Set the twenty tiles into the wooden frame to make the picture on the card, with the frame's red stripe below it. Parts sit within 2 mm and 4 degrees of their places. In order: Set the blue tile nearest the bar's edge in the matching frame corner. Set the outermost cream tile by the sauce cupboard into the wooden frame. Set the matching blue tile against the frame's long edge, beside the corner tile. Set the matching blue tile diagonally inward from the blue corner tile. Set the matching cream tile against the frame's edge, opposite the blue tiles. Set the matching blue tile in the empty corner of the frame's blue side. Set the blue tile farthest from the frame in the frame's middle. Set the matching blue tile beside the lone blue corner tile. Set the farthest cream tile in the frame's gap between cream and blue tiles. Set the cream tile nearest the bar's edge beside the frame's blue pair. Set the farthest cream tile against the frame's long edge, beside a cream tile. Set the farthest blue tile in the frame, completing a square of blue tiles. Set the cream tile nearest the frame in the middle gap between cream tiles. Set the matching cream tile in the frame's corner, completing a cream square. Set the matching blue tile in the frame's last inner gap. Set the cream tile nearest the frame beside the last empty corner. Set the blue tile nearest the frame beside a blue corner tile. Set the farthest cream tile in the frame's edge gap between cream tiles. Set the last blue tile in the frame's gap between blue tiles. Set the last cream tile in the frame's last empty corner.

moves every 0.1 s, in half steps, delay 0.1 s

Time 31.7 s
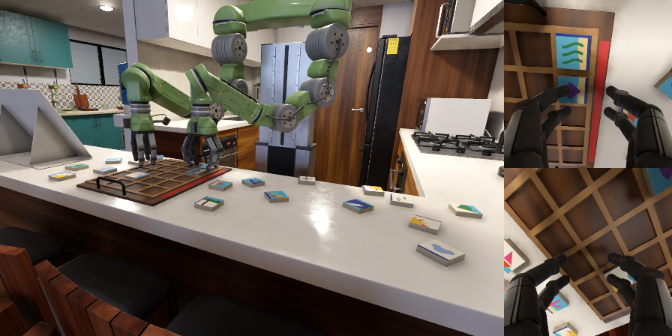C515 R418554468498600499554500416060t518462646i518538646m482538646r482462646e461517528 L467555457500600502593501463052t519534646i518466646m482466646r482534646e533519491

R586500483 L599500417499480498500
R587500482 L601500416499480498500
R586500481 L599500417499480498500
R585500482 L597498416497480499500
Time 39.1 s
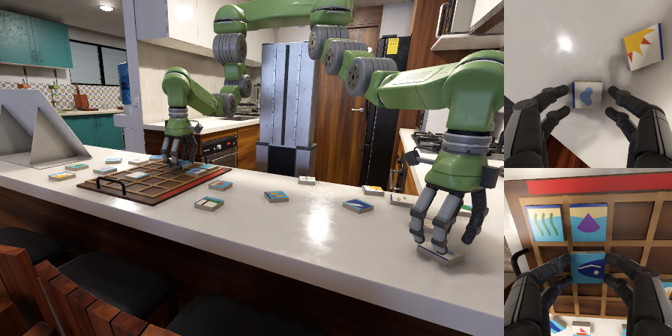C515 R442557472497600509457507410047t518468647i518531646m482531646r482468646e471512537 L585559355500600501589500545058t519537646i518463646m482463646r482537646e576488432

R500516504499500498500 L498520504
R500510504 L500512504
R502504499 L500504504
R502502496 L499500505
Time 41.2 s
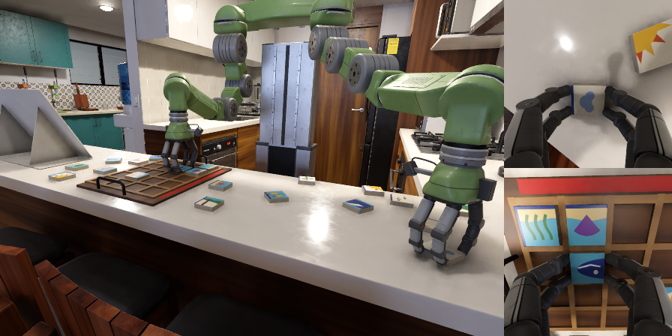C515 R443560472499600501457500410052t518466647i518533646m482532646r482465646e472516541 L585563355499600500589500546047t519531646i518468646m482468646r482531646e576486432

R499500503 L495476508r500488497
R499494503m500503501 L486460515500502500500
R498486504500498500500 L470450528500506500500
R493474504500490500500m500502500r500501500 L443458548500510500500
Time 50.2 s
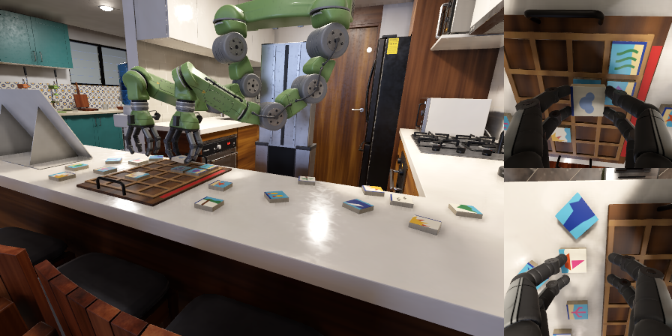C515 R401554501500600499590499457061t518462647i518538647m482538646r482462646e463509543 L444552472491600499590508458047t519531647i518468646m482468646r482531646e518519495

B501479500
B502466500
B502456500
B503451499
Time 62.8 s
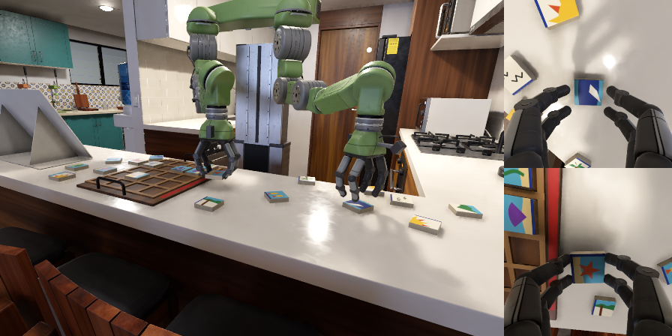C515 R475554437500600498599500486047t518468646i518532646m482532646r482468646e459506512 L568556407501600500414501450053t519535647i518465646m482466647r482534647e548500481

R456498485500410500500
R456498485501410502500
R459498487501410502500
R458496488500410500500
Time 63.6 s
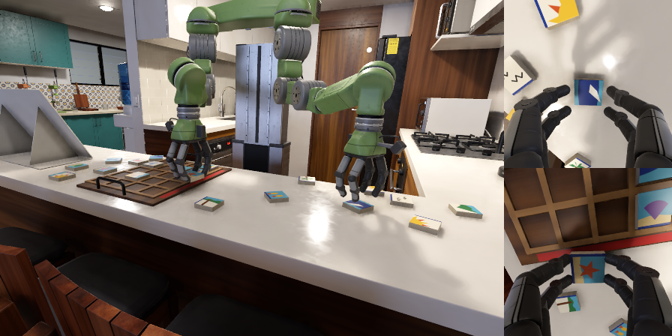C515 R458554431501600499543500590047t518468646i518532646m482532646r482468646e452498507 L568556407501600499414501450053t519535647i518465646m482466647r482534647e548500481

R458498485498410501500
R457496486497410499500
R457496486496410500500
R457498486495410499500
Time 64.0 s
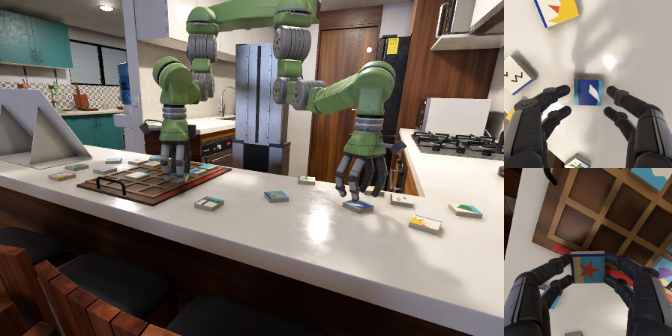C515 R450554427502600500480501598047t518468646i518532646m482532646r482468646e448494505 L568557407501600500414501450053t519535647i518465646m482466647r482534647e548500481

R457500486493410500500
R454498486490410499500
R459498487488420500500
R467500492491434501500
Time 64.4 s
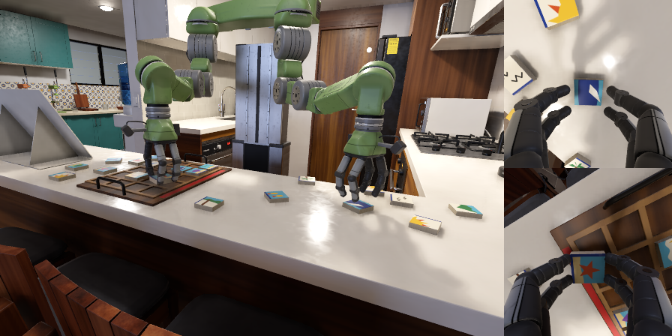C515 R441554424503600496425505566047t518468646i518532646m482532646r482468646e443492504 L568556407501600499414501450053t519535647i518465646m482466647r482534647e548500481

R477500497494454501500
R490498499496476500500
hold
R498498504
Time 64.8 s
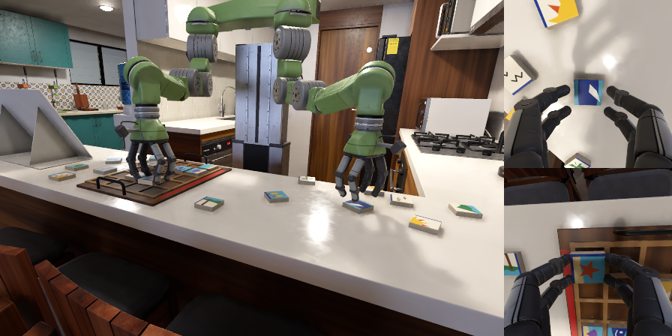C515 R437554422505600493410507543047t518468646i518532646m482532646r482468646e442492504 L568556407501600500414501450053t519535647i518465646m482466647r482534647e548500481

hold
R498498504500500500500
hold
hold
R499508503 L499506503t500503500i500497500m500496500r500504500
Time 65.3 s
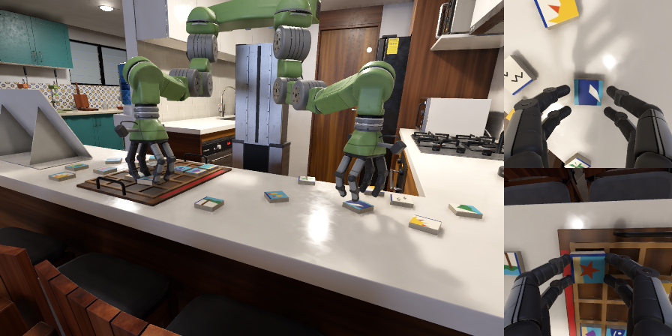C515 R437554422505600493410507543047t518468646i518532646m482532646r482468646e442492504 L568556407501600500414501450053t519535647i518465646m482466647r482534647e548500481

R499516503502500499500 L500516500
R501520502 L500524500i500497500
R500518500 L500526500
R499516503 L498520501t500501500
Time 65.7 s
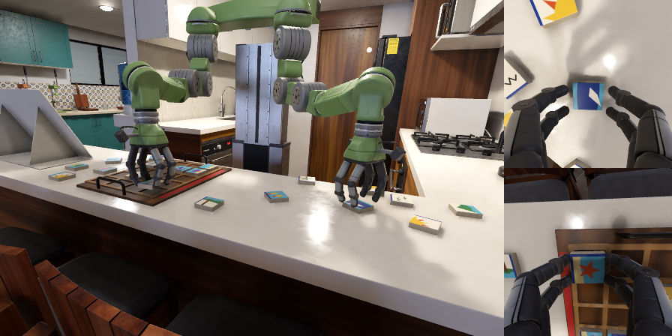C515 R437558422505600494410507543047t518468646i518532646m482532646r482468646e442493503 L568561407501600500414501450059t519537647i518463646m482462647r482538647e548502481

R499508505 L499514503
R497504511 L499506503
R497502514500500500500
R498504508508500505500
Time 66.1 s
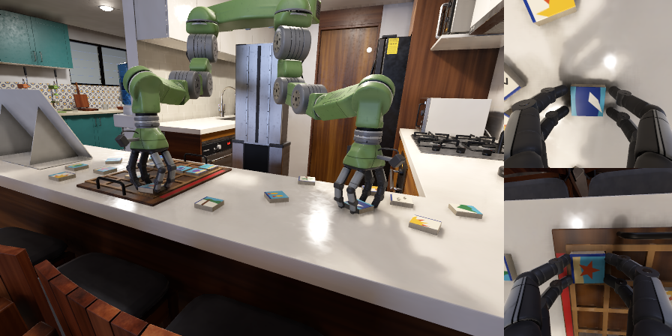C515 R437560423505600494410507543047t518468646i518531646m482531646r482468646e442494504 L568563406501600500414501450060t519538647i518462646m482462647r482538647e548503481

R499506503514500508500e505480462
R500504500513500506500e504488472 Le501494497
hold
hold
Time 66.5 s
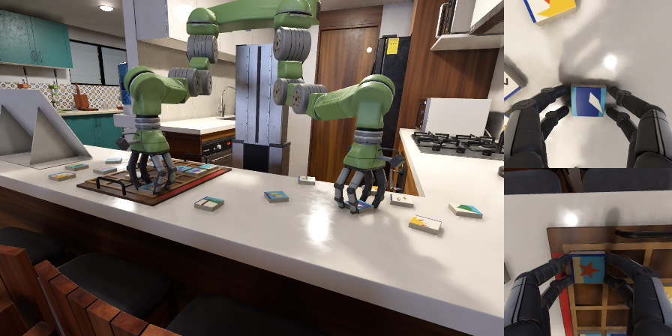C515 R437560423501600502410500543047t518468646i518531646m482531646r482468646e442492499 L568563406501600499414501450060t519538647i518462646m482462647r482538647e548502481

hold
hold
hold
Rt500505499i500494499m500494499r500507499 Lt500495500i500505500m500505500r500495500
Rt500499500i500499500m500499500r500500501 L498498504
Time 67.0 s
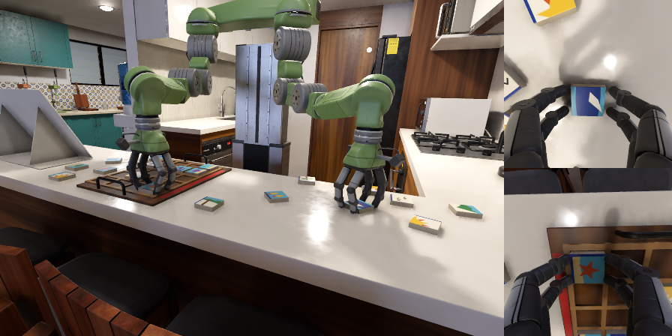C515 R437560423501600501410500543047t518468646i518531646m482531646r482468646e442492500 L568563406501600499414501450058t519537647i518463646m482463647r482537647e548502481

Ri500501500m500501500r500499500 Lt500495500i500505500m500505500r500495500
Rt500499500i500502500m500501500r500498500 L498496504t500495500i500505500m500505500r500495500
Rt500499500m500501500 Lt500499500i500502500m500502500r500498500
Lt500496499i500507499m500507499r500493499
Rm500501500 Lt500492498i500512497m500512497r500488497
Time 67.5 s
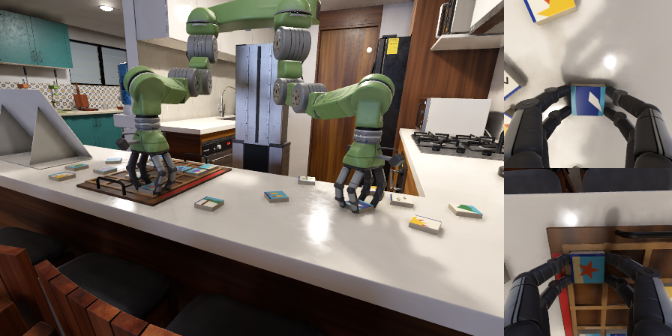C515 R437560423501600502410500543051t518466647i518533646m482533646r482466646e442492499 L568563407501600499414501450050t519533647i518467647m482467647r482533647e548502481

R500500504 Lt500490498i500514497m500514497r500486497
Lt500491498
R499500503
Ri500501500 L498492504
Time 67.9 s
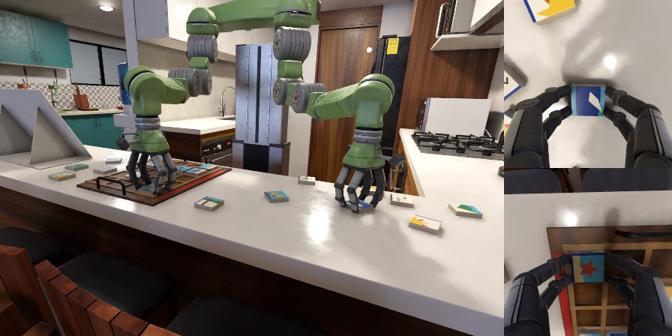C515 R437560423501600502410500543052t518465647i518533646m482533646r482466646e442492499 L568563407501600500414501450047t519532646i518468646m482468646r482532646e548502481

R498498504r500499500 L498484504
R498494504i500502500 L491470505500496500500
R498488504 L479456508500490500500
R494476509500502500500i500500501 L452458517500478500500
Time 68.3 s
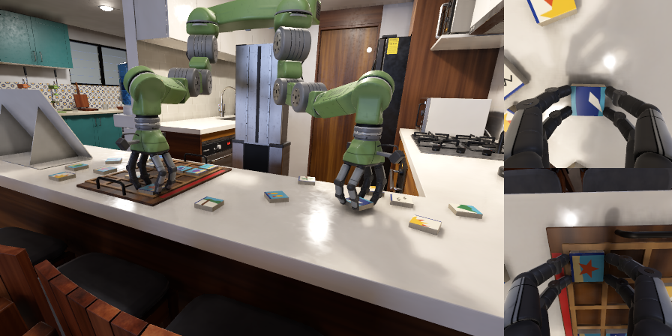C515 R436560423501600502410500543053t518465647i518534646m482534646r482465646e442492500 L567559407501600499415501448047t519532646i518468646m482468646r482531646e547501482

R486464520500504500500 L423474531500464500500
R473466537500510500500 L398490543500452500500
R457478556500516500500m500501500 L387494552501446502500
R443492572500520500500 L383494554501444502500
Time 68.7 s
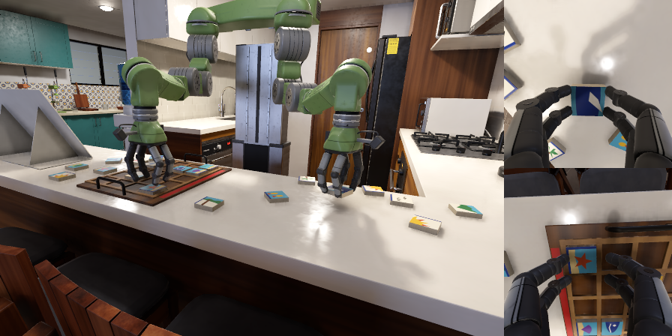C515 R433554427501600502412500548053t518465647i518534647m482534646r482465646e440493506 L550555413501600499432500427047t519532646i518468646m482468646r482531646e540504491

R436498579500522500500i500501499 L381496554503444501500
R430500582500524500500 L378498550503444501500
R431500584501524502500i500501500 L379498548501444502500
R432500585503524501500 L379498548501442502500
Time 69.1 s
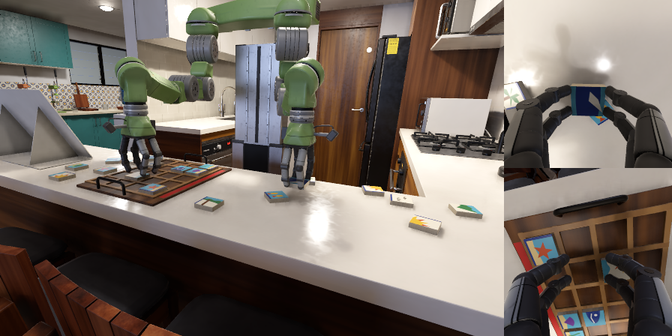C515 R420553443501600500421501561053t518465647i518534646m482534646r482465646e436499520 L525554423502600500466501406047t519532646i518468646m482468646r482531646e533508499

R434502584503524501500 L379498548501442502500
R433502583503522501500 L377500549501444502500
R433504583502522499500 L377498549501444502500
R433502583502524499500 L377498549501444502500
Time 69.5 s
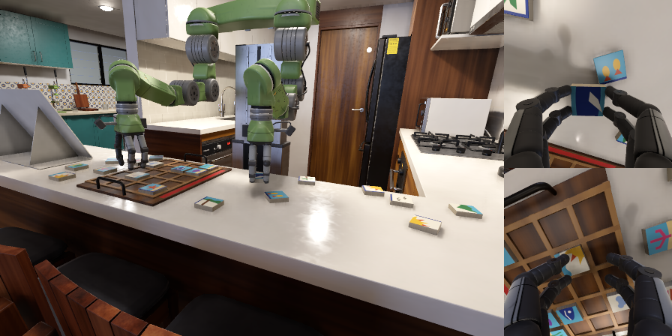C515 R406554460501600500431501573054t518465647i518535647m482534646r482465646e434502533 L501554432502600500505500400047t519532646i518468646m482468646r482531646e527512502

R431500584501524502500 L381498546501444502500
R431498584501524502500 L383500545499444503500e460506492
R432500585503524501500e492512540 L384502547499444503500e457498495
R435502586503524501500 L384502547498444501500
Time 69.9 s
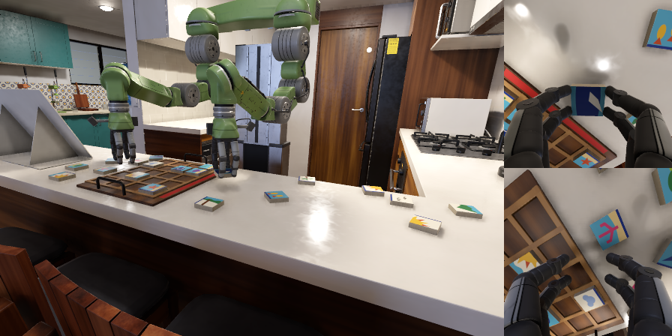C515 R392554476501600500445501584054t518465647i518535647m482534646r482465646e432503543 L476554441501600500544500410047t519532646i518468646m482468646r482531646e519513501

R436502583503522501500e490518530 L384500547496444500500e467502492
R435500582502524499500 L381498546493444500500
R434500584500524500500 L383498545491444501500
R440502578501520502500 L393498539491450501500
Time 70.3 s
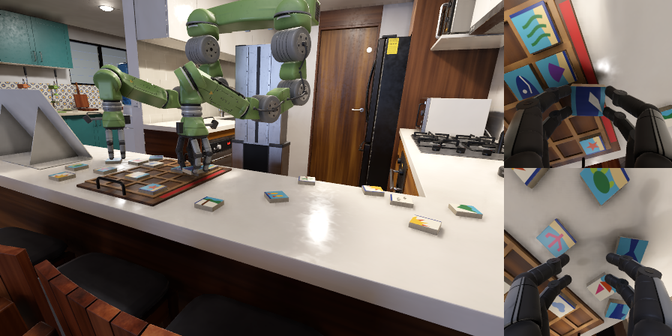C515 R379554493502600500460501592054t518465647i518535647m482534646r482465646e431506549 L452554450503600497576496435047t519532646i518468646m482468646r482531646e507513500

R451506562503516501500 L413500534492460502500
R471508541503512501500 L441500526495472503500
R489506521 L471500513497484502500
R500502507
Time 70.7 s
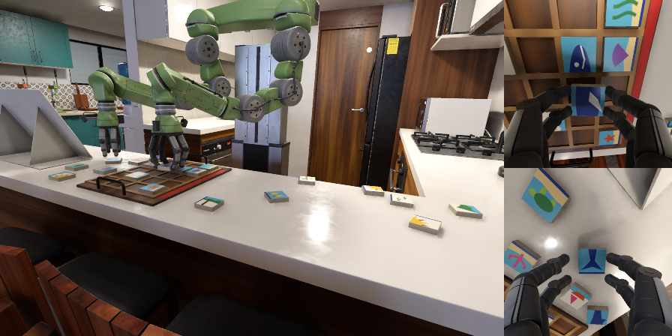C515 R369556505502600500470501595054t518465647i518535647m482534646r482465646e429507552 L436555457504600493590493457047t519532646i518468646m482468646r482531646e498513500

L503498501
hold
R503498501
hold
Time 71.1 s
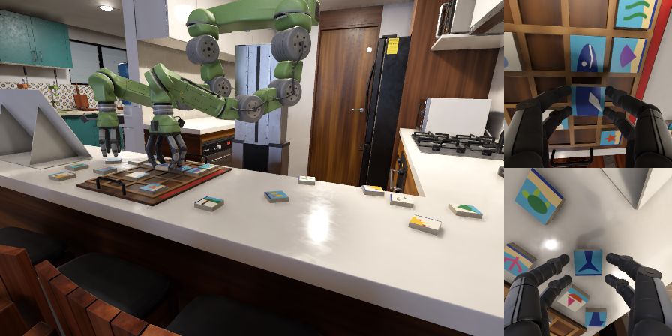C515 R369556505502600500470500595054t518465647i518535647m482534646r482465646e429507552 L436555457504600493590494458047t519532646i518468646m482468646r482531646e498513500

hold
hold
R506498499 L506498499
hold
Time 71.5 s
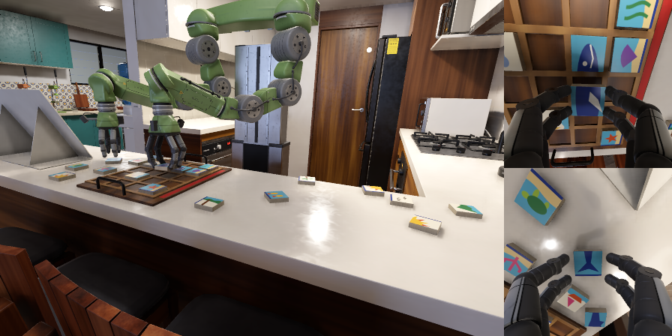C515 R369556505502600500470500595054t518465647i518535647m482534646r482465646e429507552 L435555457504600493590494458047t519532646i518468646m482468646r482531646e498513500

hold
hold
hold
R507508503t500497500i500503500m500504500r500497500 L503506505
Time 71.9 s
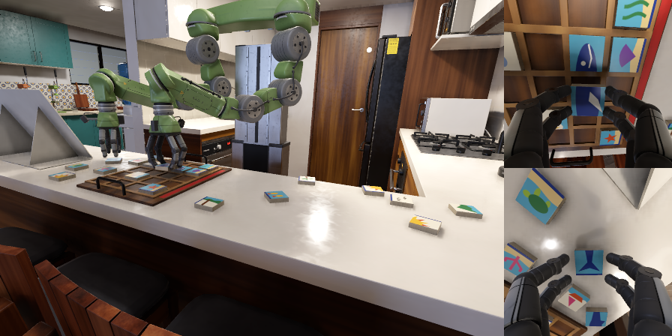C515 R370556505502600500470500595054t518465647i518535647m482534646r482465646e429507552 L436555456504600493590494458047t519532646i518468646m482468646r482531646e498513500

R509516504500502500500 L503514510
R509524504t500497500 L504520507500502500500
R505522501 L505518504
R504520502 L503514501
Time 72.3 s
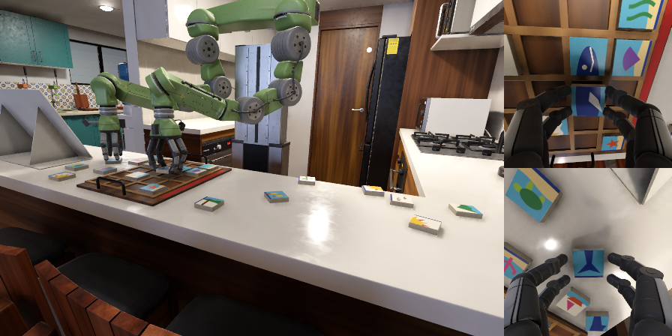C515 R371561505502600501471500596059t518462647i518537647m482538646r482463646e430509552 L436558457504600493590493457047t519532646i518468646m482468646r482531646e499515501

R503514501 L502510503
L501504506
L501500509501500502500
L501502506510500505500
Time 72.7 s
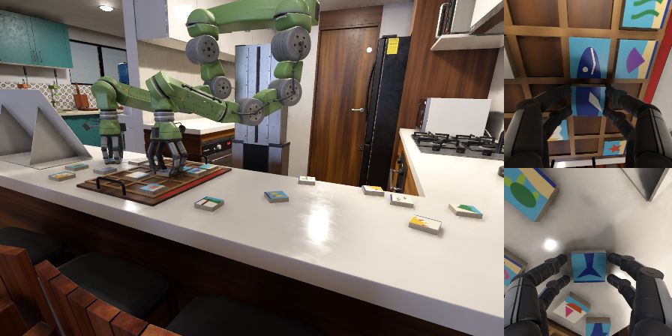C515 R371563505502600500471500596060t518462647i518538647m482538646r482463646e431510552 L436560458504600493590494457047t519532646i518469646m482469646r482532646e499516501

L504504502517500509500
L503504501513500506500
hold
Le499512498
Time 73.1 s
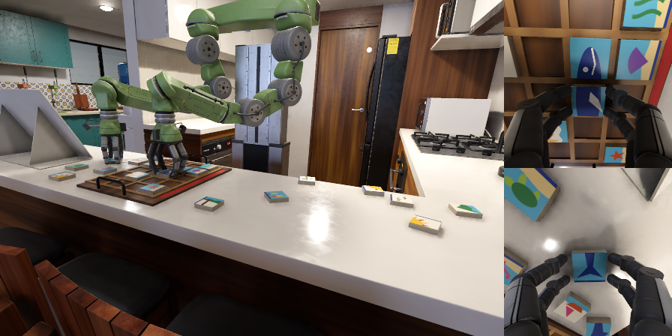C515 R371563505502600500471500596060t518462647i518538647m482538646r482463646e431510552 L436561458500600501590500457047t519532646i518469646m482469646r482532647e499516499

hold
hold
L503498501500500500500
hold
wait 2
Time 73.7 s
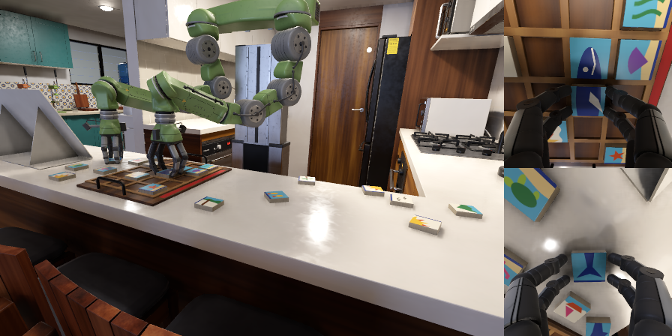C515 R371563505502600500471500596060t518462647i518538647m482538646r482463646e431510552 L436561458500600501590500457047t519532646i518469646m482469646r482532647e499517499

R502500503t500502500i500498500m500498500r500501500 L502500503t500492498i500510498m500510498r500488497
R500500504t500505500i500495500m500495500r500505500 L500500504t500497499i500504499m500504499r500495499
Lt500501500i500499500m500499500r500501500
R501496502t500505500i500495500m500495500r500505500 Lt500501500
R501488502t500505500i500495500m500495500r500505500 L502498503t500501500i500498500m500498500r500501500
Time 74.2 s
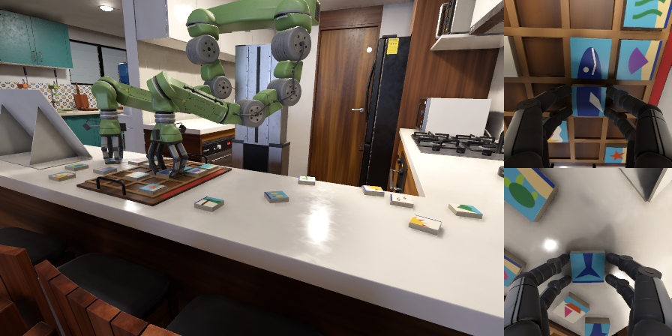C515 R371563505502600500471500596051t518466647i518534647m482534646r482466646e431510553 L436561458500600501590500457050t519534646i518468646m482468646r482534647e499517499

R503478501500502500500t500501500i500499500m500499500r500501500 L502496503
R508462493500508500500t500503499i500494498m500495499r500505499 L502492503
R516452483500516500500t500507498i500488497m500489498r500510498 L505484501
R528460465500532500500t500510498i500485497m500486497r500514497 L517474497501504502500
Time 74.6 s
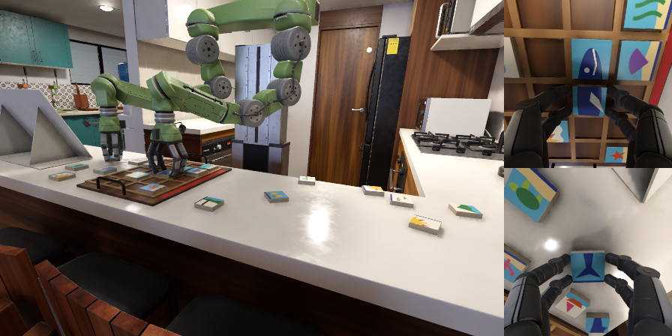C515 R371557504502600500474500597049t518468647i518532646m482533646r482468646e430507552 L436560458500600501590500457052t518535646i518467646m482467646r482535647e499516499

R541478447500546500500 L537468492501508502500m500499500
R548492436500554500500i500487497 L572476480500514500500i500499500
R550496432500558500500 L604488472500520500500
R550498432500560500500 L625496467502524499500
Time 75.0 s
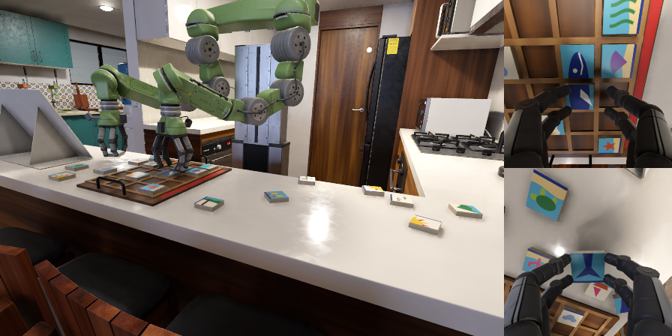C515 R379554493502600500507500600047t518468646i518532646m482532646r482468646e430508547 L445555456499600501587501450052t518535646i518466646m482466646r482535647e508516501

R550498432498560501500 L631498465501526497500
R550498432498560501500 L634498466499526498500
R551498434498560501500 L635500468499528498500
R549500435499560498500 L634500466501528497500
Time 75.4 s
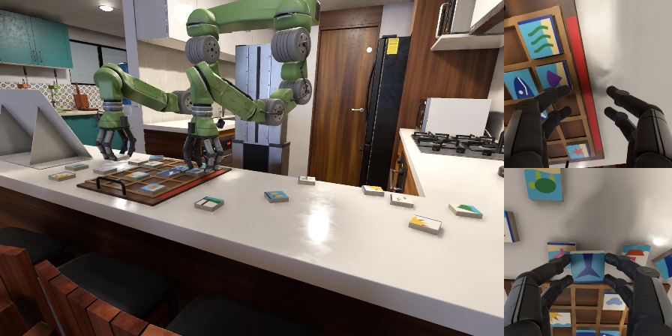C515 R389554479501600500548500588047t518468646i518531646m482532646r482468646e431511540 L471554449498600501576502435053t518535646i518466646m482466646r482535647e522516505

R547500434499560498500 L630502463501526497500
R546498433499560498500 L629502462501526497500
R546496433498560501500 L631500461498528497500
R546496433498560501500 L632500462498528497500e527478507
